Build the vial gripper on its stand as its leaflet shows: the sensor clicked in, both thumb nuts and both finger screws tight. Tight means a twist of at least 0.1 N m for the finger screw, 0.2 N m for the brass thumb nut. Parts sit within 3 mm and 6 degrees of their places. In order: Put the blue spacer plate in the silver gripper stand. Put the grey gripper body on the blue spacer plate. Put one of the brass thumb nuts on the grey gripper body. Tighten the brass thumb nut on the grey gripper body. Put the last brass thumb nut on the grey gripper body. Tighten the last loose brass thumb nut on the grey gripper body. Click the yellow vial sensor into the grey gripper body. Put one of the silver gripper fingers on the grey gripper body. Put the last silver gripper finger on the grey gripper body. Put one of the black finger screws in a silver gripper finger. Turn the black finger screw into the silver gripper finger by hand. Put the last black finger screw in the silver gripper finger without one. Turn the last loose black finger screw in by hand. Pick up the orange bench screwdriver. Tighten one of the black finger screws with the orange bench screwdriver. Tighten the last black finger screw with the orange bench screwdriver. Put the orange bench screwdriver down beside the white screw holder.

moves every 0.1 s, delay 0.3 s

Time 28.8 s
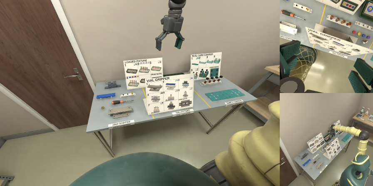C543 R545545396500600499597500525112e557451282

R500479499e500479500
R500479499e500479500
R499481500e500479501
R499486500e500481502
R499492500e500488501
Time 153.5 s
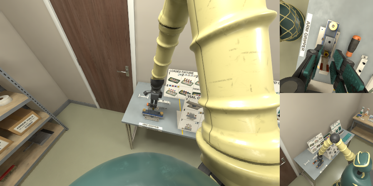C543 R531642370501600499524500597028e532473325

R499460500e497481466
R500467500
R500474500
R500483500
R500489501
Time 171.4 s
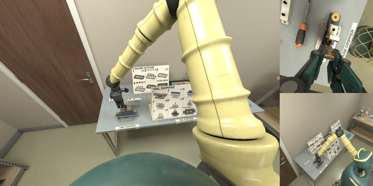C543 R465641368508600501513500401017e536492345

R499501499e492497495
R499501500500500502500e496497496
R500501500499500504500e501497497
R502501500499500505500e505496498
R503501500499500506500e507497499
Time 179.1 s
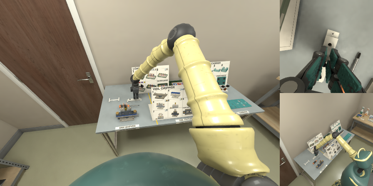C543 R492673422500600500513500401010e549524367

R495474457e497465479
R494474456e497466479
R494474456e497467478
R495474457e498469477
R495475456e497470475
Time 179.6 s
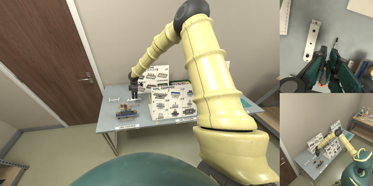C543 R490657405500600501513501401010e550505357

R495475457e497471475
R495478461e497475477
R495483466e498480481
R496495477e495491490
R498506487e492499498
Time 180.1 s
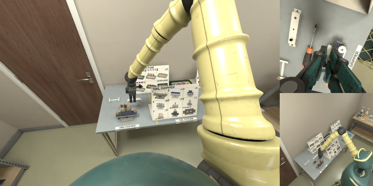C543 R488643382500600501513501401010e547488344

R499511495e493504503
R500509499e495505504
R500505500e498503503
Re499501501
hold
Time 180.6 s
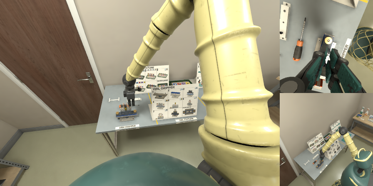C543 R487641371500600500513500401010e544483338

hold
R499501499
R498502499
R498503500
R499504500
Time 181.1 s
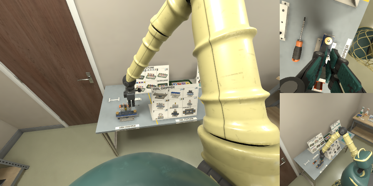C543 R487643371500600500513500401010e543484339

R500506500
R500506500
R500505500
R500504499
R500504499
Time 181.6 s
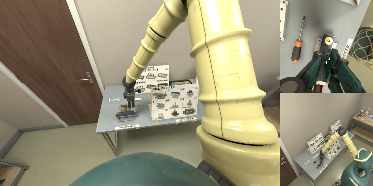C543 R486645371500600500513500401010e541485340

R500503500
R500503500e499502502
R500502500e499502502
R499502500e499502501
R500500500
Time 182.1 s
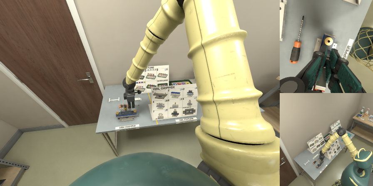C543 R486647371500600500513500401010e539486341

R499500500
hold
hold
hold
hold
R499500500500500500514
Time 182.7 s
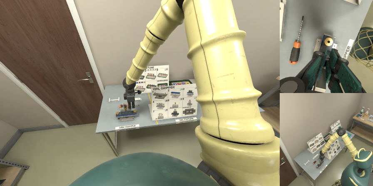C543 R486648371500600500513500401010e539486341

R499500500500500500504
hold
hold
R500501500
R500501502
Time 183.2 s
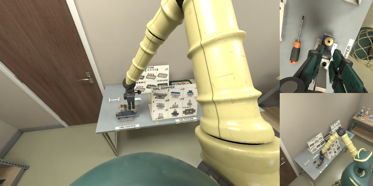C543 R486648371500600500513500401023e539486341

R501500504
R497499503
R492500500
R492500497
R497499495
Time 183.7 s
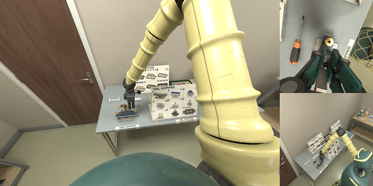C543 R486648371500600500513500401015e540487342

R504499495
R509500496
R511500500
R509500503500500500500
R502499505
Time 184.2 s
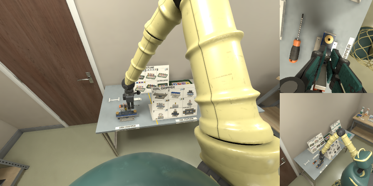C543 R485648370500600500513500401014e537486341

R494499505
R489500501e496503503
R488500499e493502501
R492500497e493499498
R498500495e496497496
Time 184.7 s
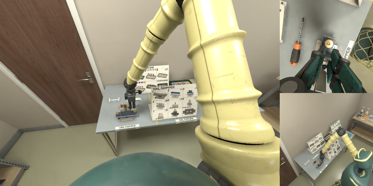C543 R487648372500600500513500401015e539486341

R505500495e501497497
R510500497e506498499
R511500501e508499501
R508500504e508501503
R500500505e503503504
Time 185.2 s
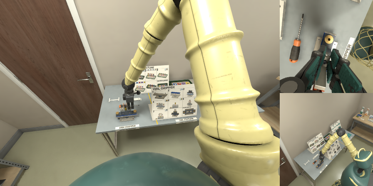C543 R485648370500600501513501401015e537486340

R492500504e498503503
R489500501e494502501
R489499499e492500498
R494499496e493498497
R500499494e497497496
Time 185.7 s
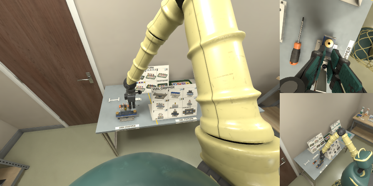C543 R486649371500600500513500401015e539487342

R506500496e502497497
R511500499e507499500
R510500502e508500502
R506500504e506502503
R499500505e502503503
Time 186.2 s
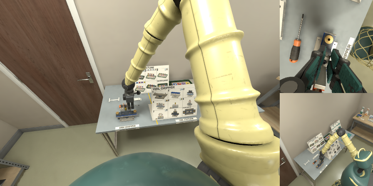C543 R485648370500600501513501401015e537486340

R492500504e497503502
R488500500e493502500
R489500498e491500498
R495500496e493497497
R502499494e498496497
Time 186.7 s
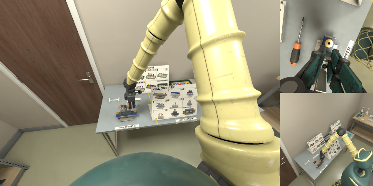C543 R486648372500600500513500401015e539487342

R507500496e503497498
R511500499e507499500
R509500502e509501502
R505500505
R497500505
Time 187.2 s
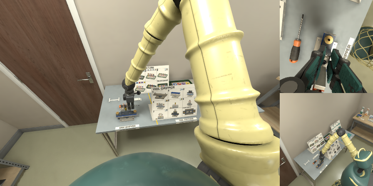C543 R485649370500600501513501401014e537486340

R491500503
R490500500
R494499498
R498499498
hold
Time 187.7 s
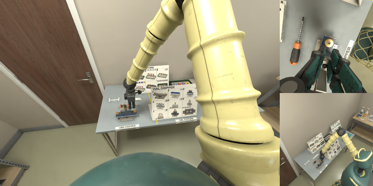C543 R486648371500600500514500401015e539487342

hold
hold
R501500497
R502500495
R506500497
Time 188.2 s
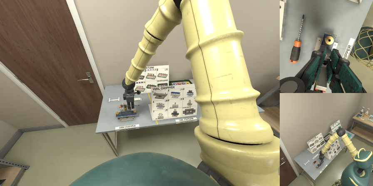C543 R485648371500600500513500401014e537486341

R509500501
R507500503
R501501505e506504505
R493501505
R489500501
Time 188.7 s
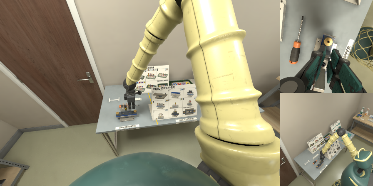C543 R487648370500600501513501401014e538485340

R489500498
R493500496
R501500495
R507500495
R510500499
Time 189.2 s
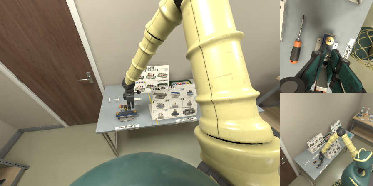C543 R485648371500600500514500401014e538487341

R510500502
R505500504
R498500506e503504505
R491500503e498504503
R488500500e493502500
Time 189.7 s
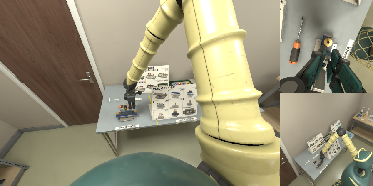C543 R488648370500600500513501401014e539486340

R490501497e491500498
R496501495e494498497
R504500495e499497497
R509500496e504497498
R510500500e507499501
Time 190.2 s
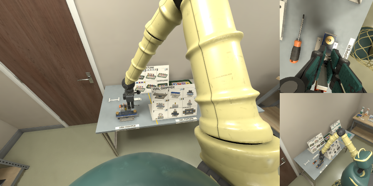C543 R484648371500600500513500401014e538487341

R509500503e508501503
R502499505e505503503
R494499505e500503503
R490500501e495503501
R489500499e491501499
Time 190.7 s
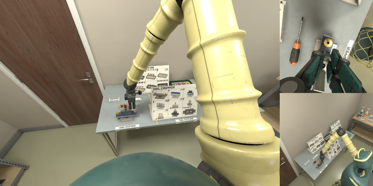C543 R488649371500600501513501401014e539486341

R493501497e492499498
R499500495e495497497
R506500495e501497497
R510500498e506498499
R510501501e508500502
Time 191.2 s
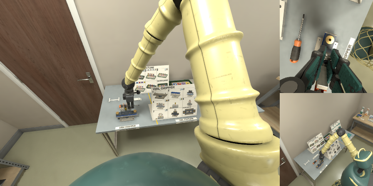C543 R484648371500600500513500401014e537486341

R507501504e507502503
R499500505e502503503
R492499504e497503502
R489499500e493501500
R489499498e492500498
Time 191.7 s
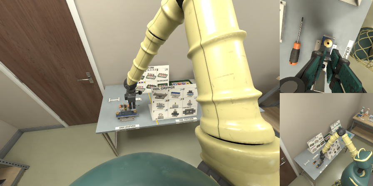C543 R488649371500600501513501401014e539486341

R495500496e495498497
R502500494e499497497
R508500496
R511500500
R509500502
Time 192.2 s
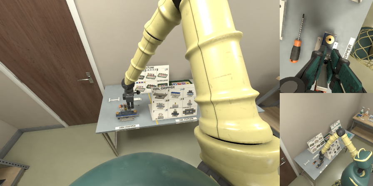C543 R484648370500600500513500401014e537486341

R504500505
R496500505
R490500503
R491500500
R495501498
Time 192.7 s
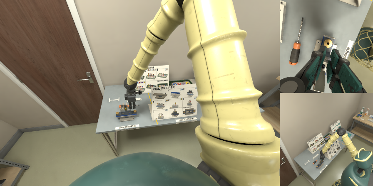C543 R488648371500600500513501401014e539486341

R499500498
hold
R500499499
hold
hold
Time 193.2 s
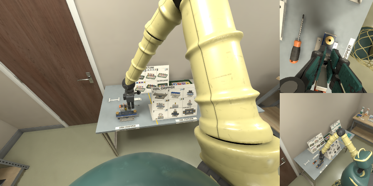C543 R485648371500600500513500401014e537486341

R501500497
R503500495
R506500498
R509500500e509501502
R507500503e509502504
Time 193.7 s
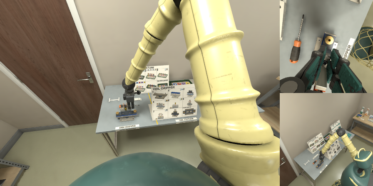C543 R485648370500600500513500401014e537486340

R501500506e505504504
R493500505e498503503
R488500501e493502501
R489500498e491500499
R493500496e493499497
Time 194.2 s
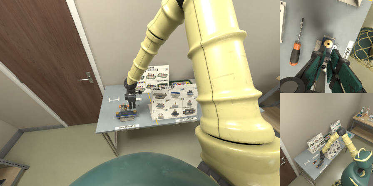C543 R487648372500600500513500401014e539486341

R501500495e497497496
R507500495e502497497
R510500499e507498500
R510500502e509500502
R505500504e506502503
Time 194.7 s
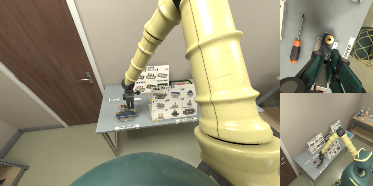C543 R485648370500600500513500401014e537486341

R498500506e502503503
R491500503e496503502
R487500500e492501500
R490500497e492499498
R496500495
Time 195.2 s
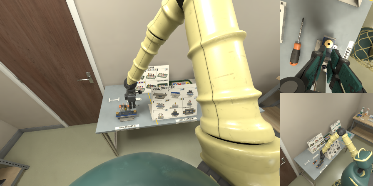C543 R487648372500600500513500401015e539486342

R504499495
R509499496
R510500500
R509500503
R502500505
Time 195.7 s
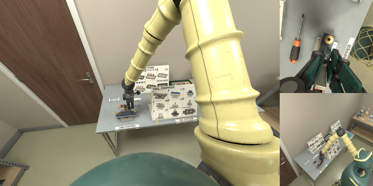C543 R485648370500600500513500401014e537486340

R494500505
R489500501
R488500499
R493500497e494499498
R500500495e498498498
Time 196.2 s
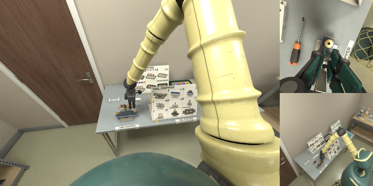C543 R487648372500600500513500401015e539486341

R506500495e502497498
R510500498e506498499
R510500501e508500501
R507500504e507502503
R499499505e503503503
